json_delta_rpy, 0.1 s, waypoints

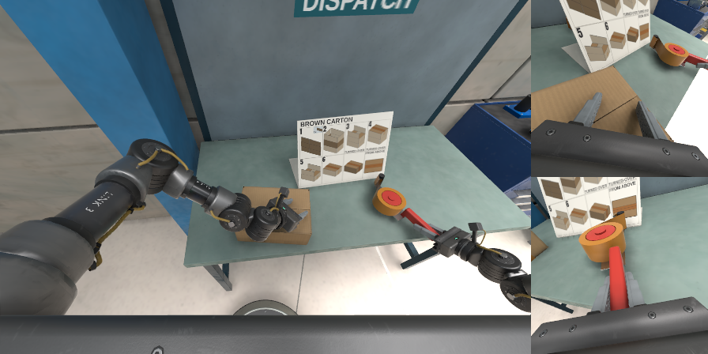R 439 -585 897, 80 40 -45, 43 -90 -3, 22. L 477 -114 969, 56 -60 -57, -73 -69 0, 60. Base. Head 0 52. Camera 124 -1 1589, 62 0 -78, 0 -100 0

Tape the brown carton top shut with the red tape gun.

{"right": {"position": {"x": 17.7, "y": 44.2, "z": 38.3}, "rotation": {"roll": 10.0, "pitch": 7.3, "yaw": 6.8}, "grip": 0.00}, "left": {"position": {"x": -1.4, "y": 1.7, "z": -9.2}, "rotation": {"roll": 1.0, "pitch": 0.9, "yaw": -0.3}}, "base": {"forward": -0.1, "left": 0.0, "turn_left": 0.0}, "head": {"pan": 0.3, "tilt": -0.3}}
